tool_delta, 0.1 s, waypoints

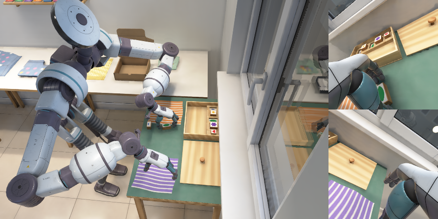R -77 1111 683, 0 100 0, 97 0 -23, 119, tips 21 -13 152, 30 130 154, 6 130 155. L -47 1239 1091, 0 100 1, -99 0 -17, 72, tips 21 -12 154, 30 -104 155, 5 -105 155. Camera 1270, -4 71 71, 100 5 0

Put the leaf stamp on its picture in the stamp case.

R500500500i500500500m500500500 L500500500500500500501t500500500i500499500m500500500
